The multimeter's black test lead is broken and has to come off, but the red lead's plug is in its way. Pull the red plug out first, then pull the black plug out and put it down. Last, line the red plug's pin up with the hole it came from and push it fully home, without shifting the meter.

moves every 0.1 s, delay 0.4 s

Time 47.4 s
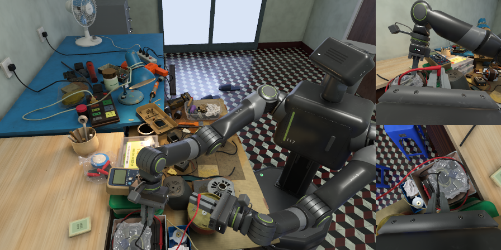C539 R475678345490594467404499528008e526652415 L509662359412501548547515587007e616690365

hold
hold
L502498500
L503498500
L503498500
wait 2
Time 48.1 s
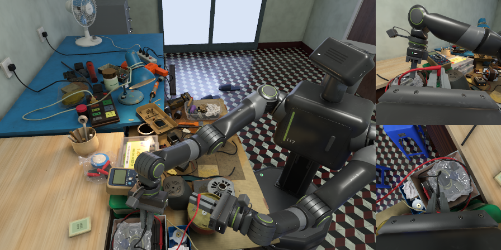C539 R475680344491594468404500528008e526650414 L509662359412501548548515587007e616690365

hold
R502501501
R502503501
R503503501
R503503502
R503504502
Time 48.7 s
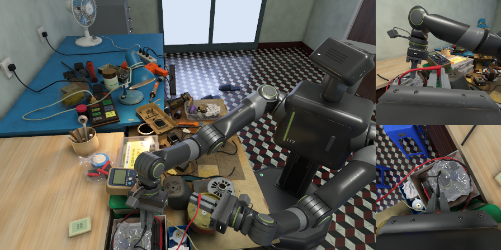C539 R474680344491594468404500528008e526650414 L509661359412501548547515587007e616690365

R503504502
R502503501
R502503501
R502503501
R502504501
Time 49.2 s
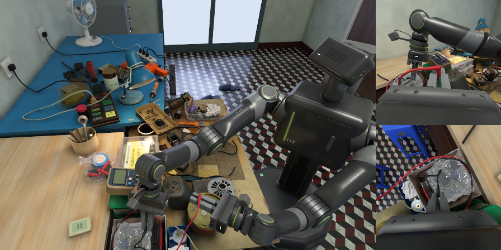C539 R475682344491594468404500528008e526653414 L509661359412501548547515587007e616690365

R502504501
R502504501
R503505501
R503505501
R503505501
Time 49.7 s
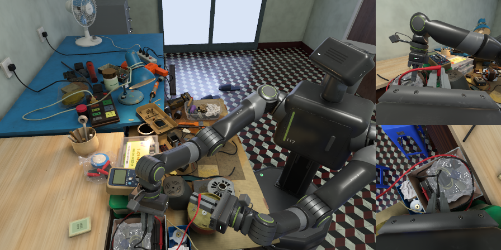C539 R474684344491594468404500528008e526654414 L509661359412501548548515587007e616690365

R502499501500500500500
hold
hold
hold
hold
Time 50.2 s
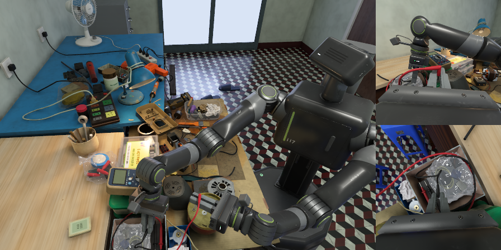C539 R474686344490594468404500528008e526655415 L509661359412501548548515587007e616690365

hold
R503500501500500500516
hold
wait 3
R502499500
hold
